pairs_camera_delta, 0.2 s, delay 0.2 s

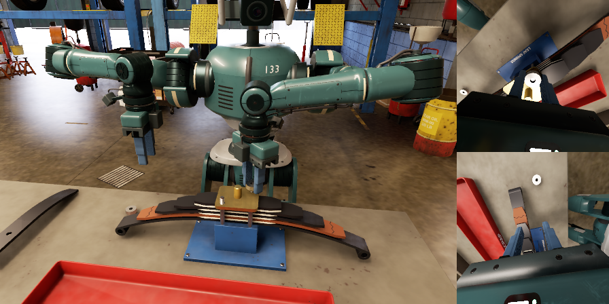R -199 8 715, 0 89 45, 13 -44 89, 40. L 58 76 687, 0 89 45, 55 37 -75, 30. Base. Camera 540, 0 -89 -45

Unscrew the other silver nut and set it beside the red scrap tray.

R: position x=+0 y=+0 z=+0 | L: position x=-1 y=+0 z=+0 rotation rx=-0.2 ry=-47.1 rz=-23.4 grip=-12 | base forward=+0 left=+0 turn_left=+0.0
